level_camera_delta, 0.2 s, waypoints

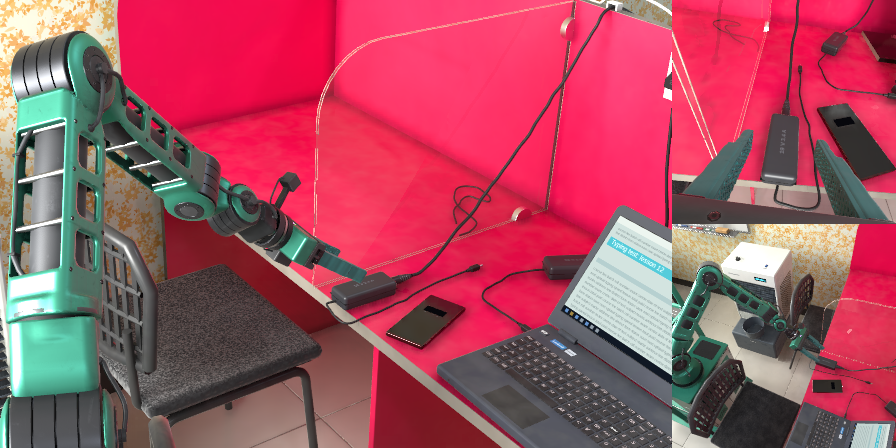R 42 915 1587, 67 60 44, 54 0 -84, 74. Camera 999, 1 47 88, 100 -3 0

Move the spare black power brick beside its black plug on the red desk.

R500501501
